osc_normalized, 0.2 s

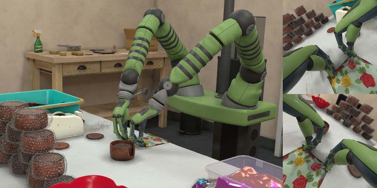R 687 68 16, -10 10 -99, 95 29 -7, 0, tips 14 30 146, 23 42 145, 6 43 144. L 686 170 16, -10 -9 -99, -96 29 7, 0, tips 14 -30 146, 23 -42 144, 6 -42 144. Camera 1652 1312 502, -63 -75 -19, -77 64 3

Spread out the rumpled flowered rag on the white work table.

[0.000, -0.001, 0.000, 0.000, 0.000, 0.000, 1.00, 0.000, 0.000, 0.000, 0.000, 0.000, 0.000, 0.000, 0.000, 0.000, 0.000, -0.004, 0.000, 0.000, 0.000, 0.000, 1.00, 0.000, 0.000, 0.000, 0.000, 0.000, 0.000, 0.000, 0.000, 0.000]
